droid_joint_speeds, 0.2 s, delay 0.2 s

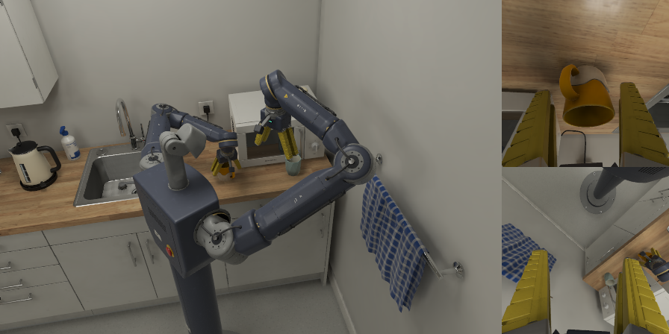R joints 127 29 -73 112 -95 135 -144, 351 -101 1403, 0 0 -100, -16 99 0, 110. L joints 90 64 -104 129 -150 116 -78, 451 408 972, 8 33 -94, -96 27 1, 104. Camera -364 -940 2176, 46 64 -61, 79 -61 -5

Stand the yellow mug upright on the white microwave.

[0.00, 0.00, 0.00, 0.00, 0.00, 0.00, 0.00, 0.00, -0.01, 0.00, 0.00, -0.01, 0.00, -0.01, 0.00, 0.38]
